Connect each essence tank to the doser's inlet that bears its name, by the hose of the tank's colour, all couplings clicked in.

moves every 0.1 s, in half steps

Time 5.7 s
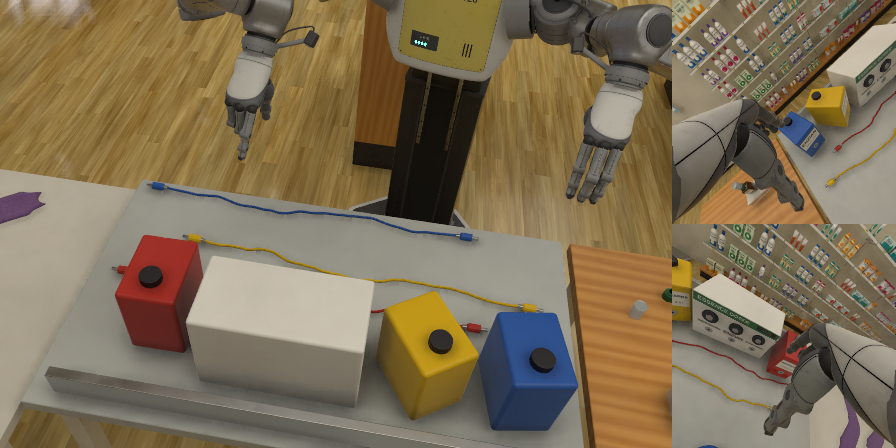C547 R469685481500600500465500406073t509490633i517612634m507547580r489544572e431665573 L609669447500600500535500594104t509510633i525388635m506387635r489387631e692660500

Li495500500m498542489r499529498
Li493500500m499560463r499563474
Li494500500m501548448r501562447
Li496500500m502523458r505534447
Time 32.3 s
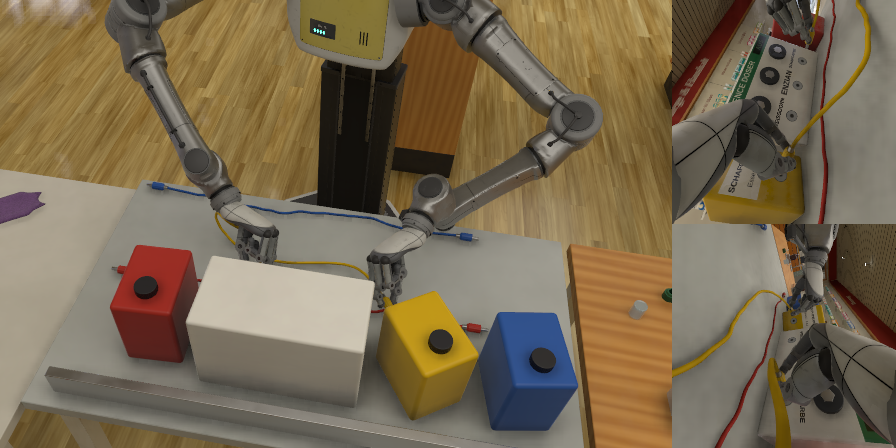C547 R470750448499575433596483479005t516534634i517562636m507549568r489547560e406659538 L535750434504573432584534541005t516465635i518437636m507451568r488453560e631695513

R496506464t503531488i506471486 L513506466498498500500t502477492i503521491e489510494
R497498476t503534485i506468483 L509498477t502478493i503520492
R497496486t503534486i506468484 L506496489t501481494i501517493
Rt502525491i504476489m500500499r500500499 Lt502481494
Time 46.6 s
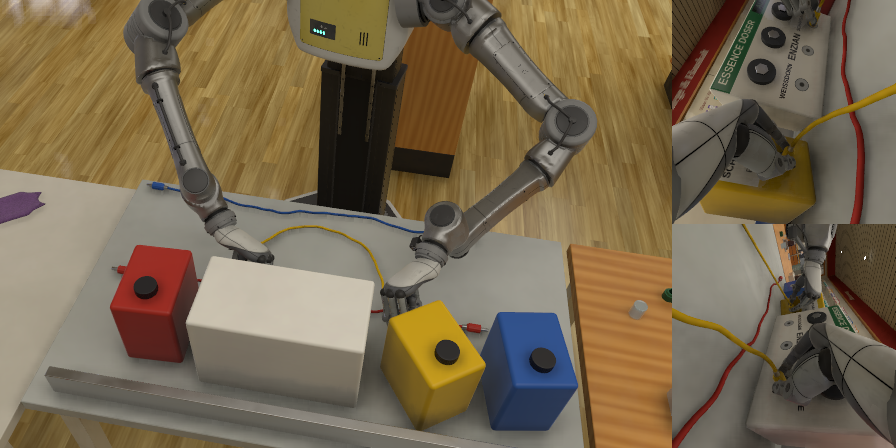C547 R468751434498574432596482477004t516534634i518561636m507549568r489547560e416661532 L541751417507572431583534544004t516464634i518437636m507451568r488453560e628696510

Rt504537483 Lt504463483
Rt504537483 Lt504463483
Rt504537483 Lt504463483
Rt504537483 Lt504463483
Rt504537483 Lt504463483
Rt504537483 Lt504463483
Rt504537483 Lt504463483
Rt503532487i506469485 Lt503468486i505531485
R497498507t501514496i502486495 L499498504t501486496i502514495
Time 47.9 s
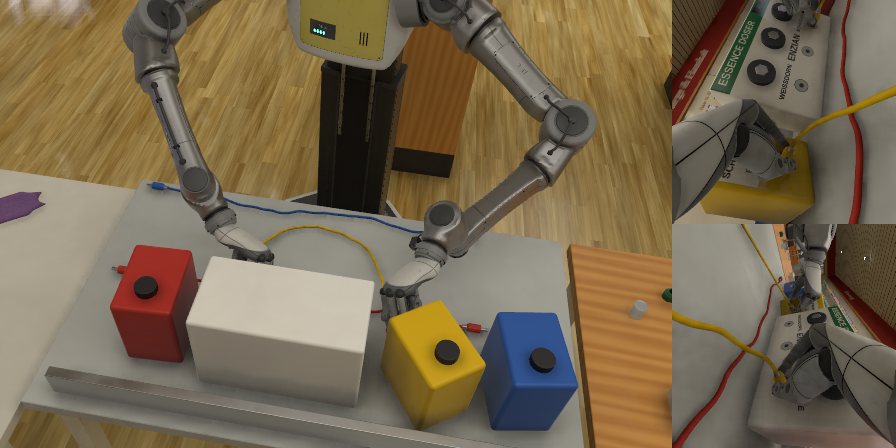C547 R468751435498574432596482477008t516532634i518564636m507549568r489547560e416661532 L541752417507572431583534544008t516466635i518435636m507451568r488453560e628696510

Rt500498499i500501499 Lt500502500i500499500
Rt499495500i499506500m500500502r500499502 Lt499505499i499495499m500500502r500501502
Rt499493500i498510499m500498504r500498506 Lt499507500i499491500m500502504r500502505
Rt499493500i499511499m500498508r500497507 Lt499507500i499491500m500502508r500501506
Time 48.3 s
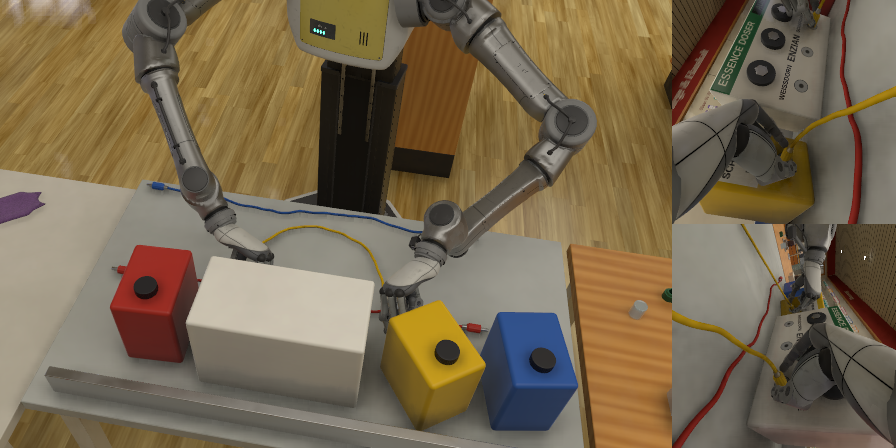C547 R468751435498574432596482477016t515527634i516572635m507548571r489545564e416661532 L541752417506572431583534544016t515472634i517428635m507452571r488454564e628696510

Rt499497500i499506500m500499504r500498507 Lt499504500m500501504r501501506
Rm500500502r500499505 Lm500500502r501501505
Rt500501500m499500505 Lm500500502r501502504
Rr500500502
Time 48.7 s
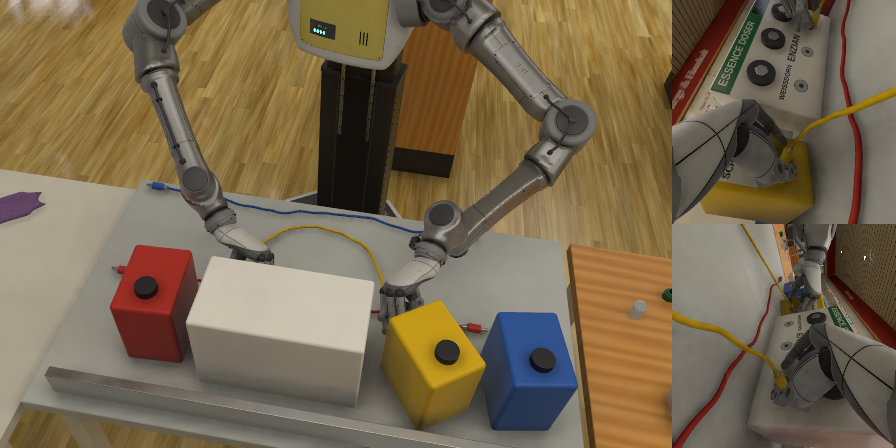C547 R468751435498574432596482477020t514525634i516576635m507547577r489543570e416661532 L541752417507572431583534544020t514475634i517424636m507453575r490456570e628696511

Rm500500505 Lr500501502
R498498502 Lm500500502
Ri500499500 Lm500500502
R497494507 L500492508m500500502
R499488513 L499488513m500500502
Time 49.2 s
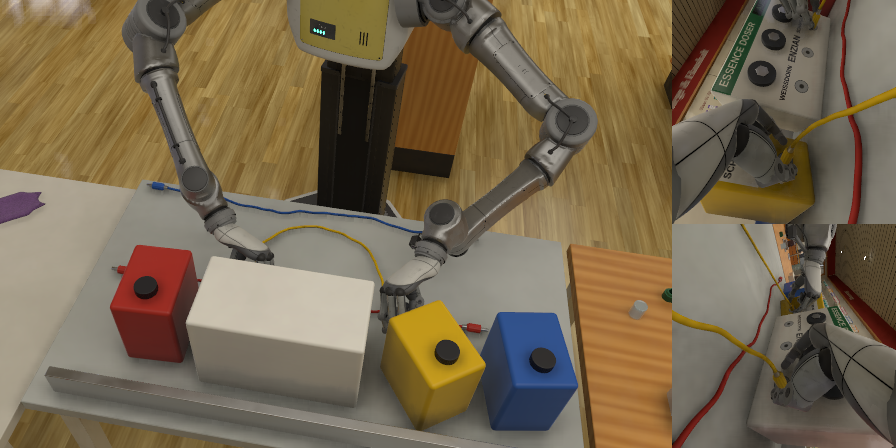C547 R468751435498574432596482477019t514526634i516576636m507547580r489543571e416661532 L541751418506572431583534544020t514475634i517424636m507453578r490457571e628696511

R497476523500502500500 L498478521502498500500m500500502
R495468532500506500500 L498470529502496500500
R486458540502514502500 L502466536502492498500
R481452545505522503500 L506468536503486495500
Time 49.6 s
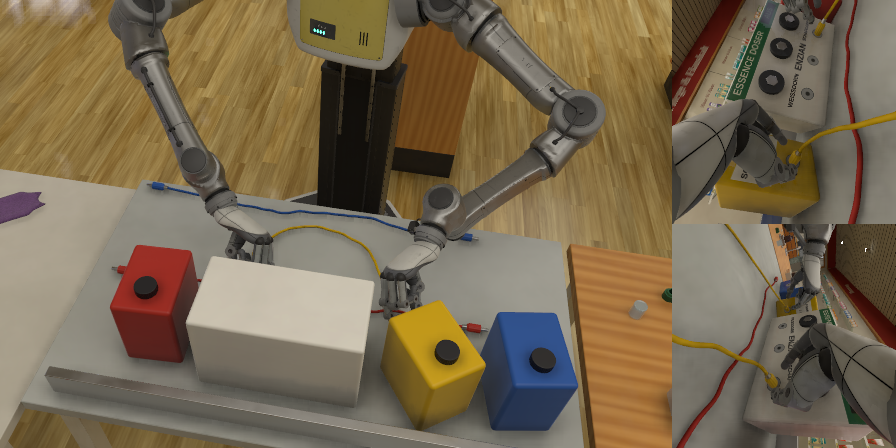C547 R466744442492574433594483470019t514526634i516576636m507547580r489543571e409656536 L542745424510573433581533548020t514475634i517424636m507453580r490457571e630690511

R473448547507528503500 L513474532505482495500
R467450544509532504500 L519480529505480493500
R461456537509536504500 L522486524507478492500
R461460535509538504500 L525488521507476492500
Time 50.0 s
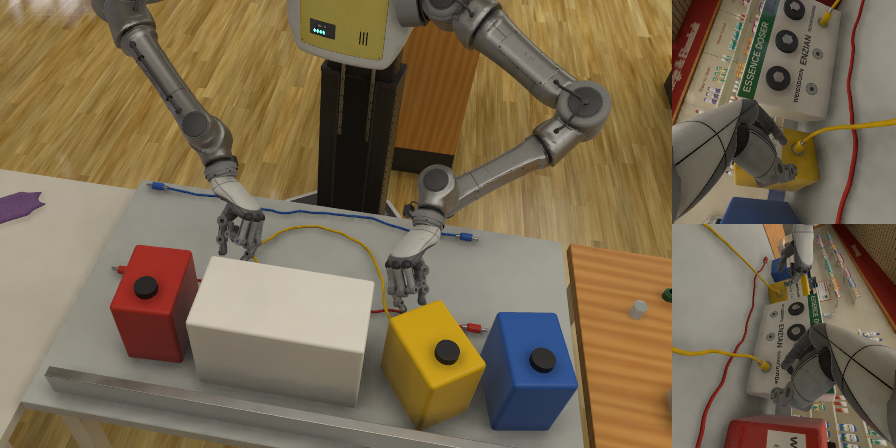C547 R458734450475577442584488447019t514526634i516576636m507547580r489543571e399649544 L547742429523575438575527561020t514475634i517424636m507453580r489457571e632685510

R452468531507538505500 L529492518507476492500
R446472526505536505500 L530494516507476492500e494486491
R438482524505538505500 L533498511507476492500
R433490521505538505500 L533500509505478493500
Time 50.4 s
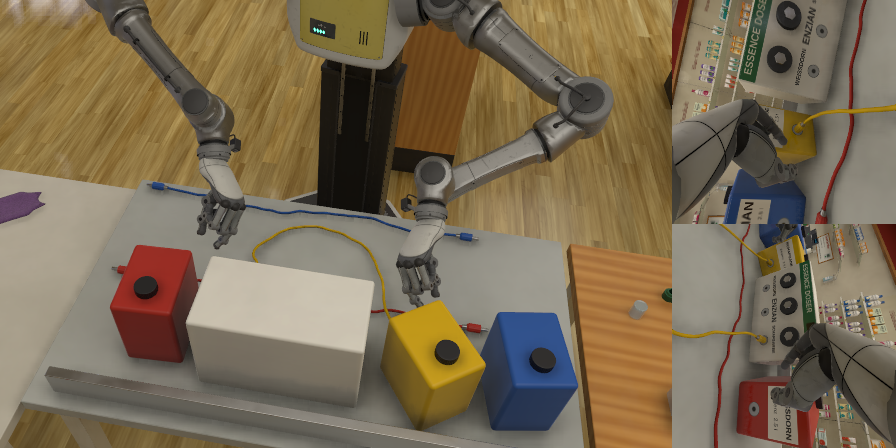C547 R445729456459579454567492426019t514526634i516576636m507547580r489543571e394646548 L554742432536577447564521574020t514475634i517424636m507453580r490457571e632682509

R429500520505538505500 L534502507505478493500
R426506518503538505500 L536502504507476492500
R426512516503538503500 L535502502507476492500
R425518514503540503500 L535504502507476492500
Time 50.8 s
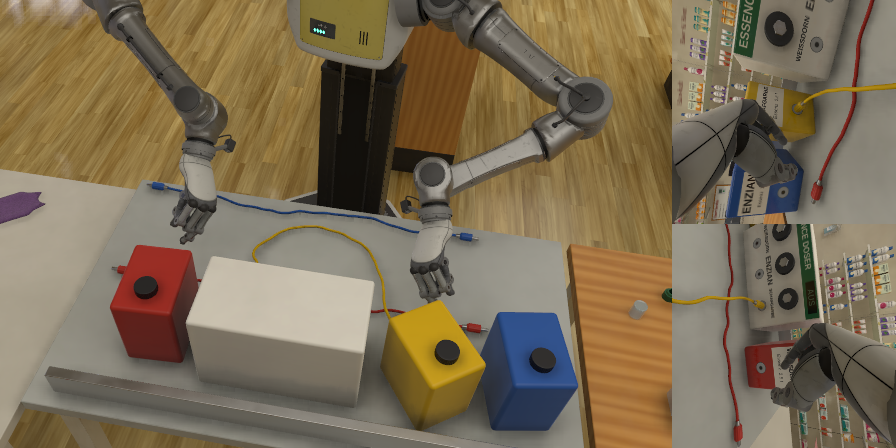C547 R429731460446579470545496411019t514526634i516576636m507547580r489543571e391647551 L563743433548577457552515584020t514475634i517424636m507453580r489457571e631682509

R425524512501540504500 L535508500505476493500
R428528510501538504500 L534510499505478493500
R431534505501538504500 L533512499507478492500e482502485
R437538502500538502500 L530514497507476492500
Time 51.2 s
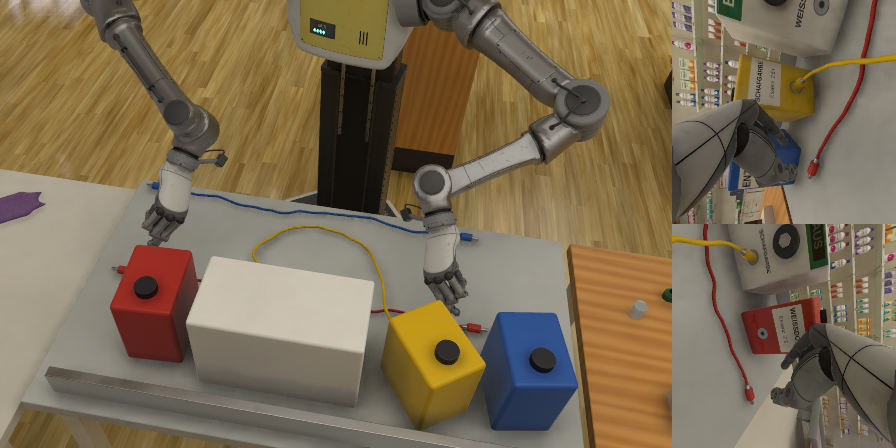C547 R414737462438578487518498402019t514526634i516576636m507547580r489543571e391651551 L570746432558576469538509592020t514475634i517424636m507453580r489457571e629682508

R443544500500538502500 L526516496505476493500
R448546497498538502500 L524518497505478493500
R458546495498536502500 L520520498505480495500
R469542490498532500500 L514518499505482495500
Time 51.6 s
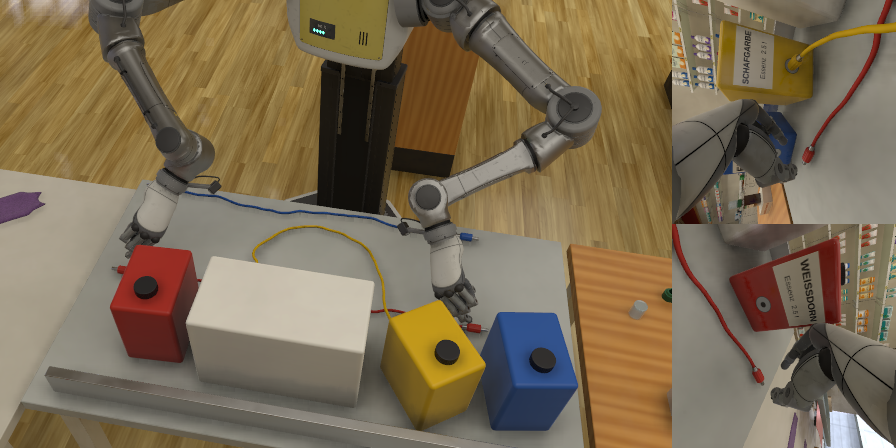C547 R404747462437577504491497400019t514526634i516576636m507547580r489543571e394659547 L576750431564574482523504597020t514475634i517424636m507453580r489457571e626685505

R479534490500522500500 L508514500503486495500
R486524493500514500500 L504508499501490496500
R493512497498508500500 L500502502502494498500
hold
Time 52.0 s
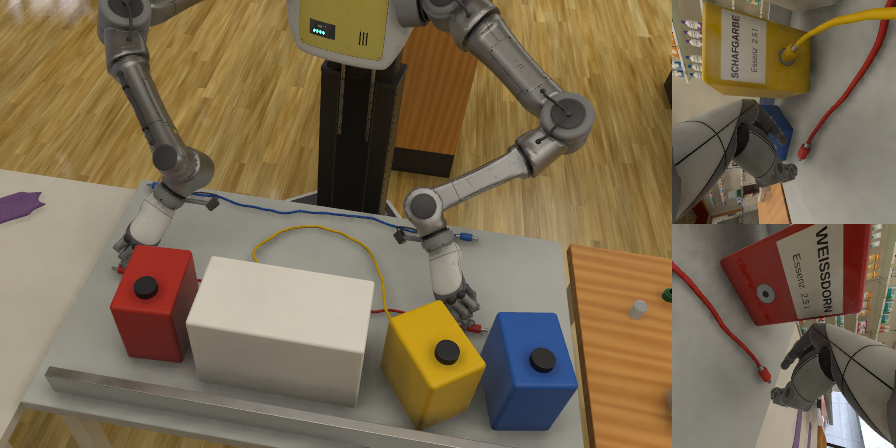C547 R402752460438578510481497402019t514526634i516576636m507547580r489543571e398664544 L577752431567573487517502599020t514475634i517424636m507453580r490457571e623688504

hold
hold
R496506501500498500500 L502504500
R491514496 L505514495
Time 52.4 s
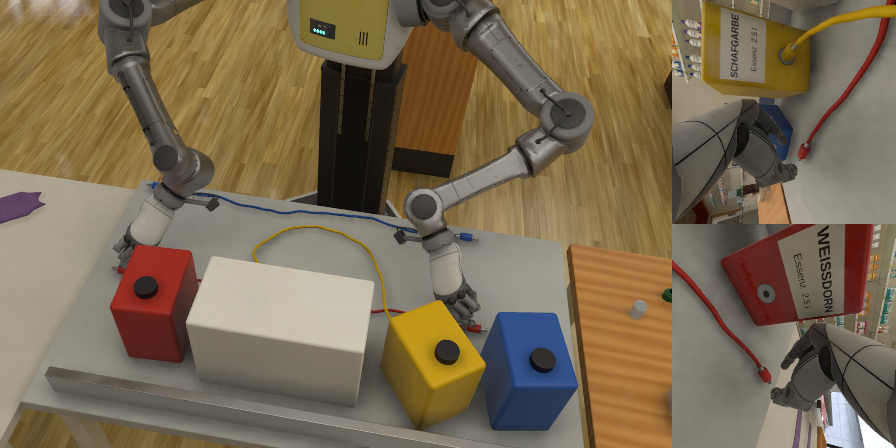C547 R401753460437577509482497402019t514526634i516576636m507547580r489543571e398665544 L577753431567573487517502599020t514475634i517424636m507453580r490457571e622688504

R486526493500498500500 L508526490498500500500
R485532489500496500500 L510532488
R488534492 L507534492
R493530497 L503528497498502500500
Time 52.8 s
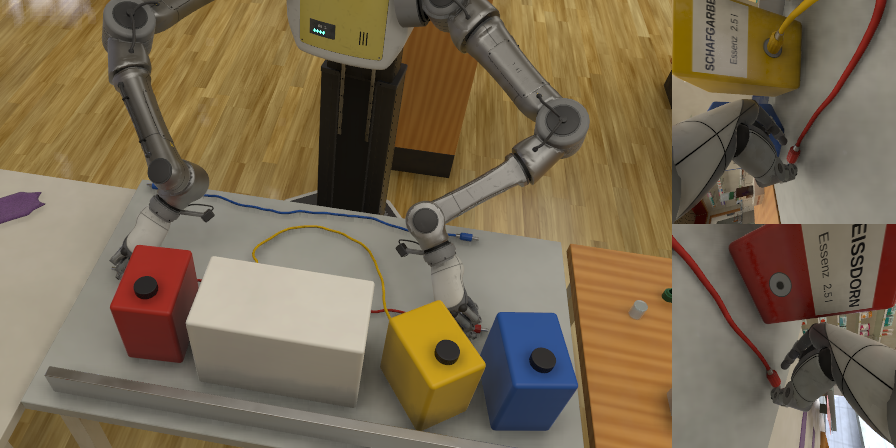C547 R399759458437577508484498401019t514526634i516576636m507547580r489543571e399669543 L579760428567573487517502599020t514475634i517424636m507453580r489457571e621691504

R496520501 L502518502
R498512502 L501510504
R498504502
L498500502
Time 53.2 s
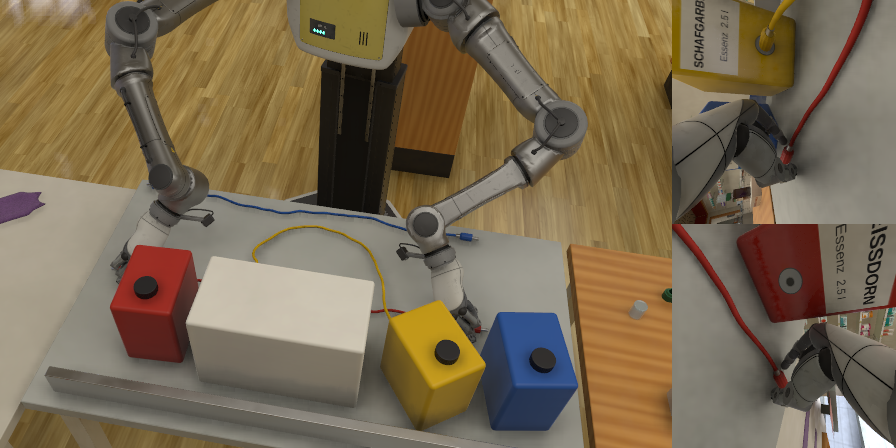C547 R399762457437577508484497401019t514526634i516576636m507547580r489543571e400671542 L579762428567573486517503598020t514475634i517424636m507453580r489457571e621693505

hold
Lt500499500
Rt500501500i500498500 Li499502500
R501500504t500504500i500494500 L498498502t501495500i500506500
R503500503
Ri500494500 Li500506500
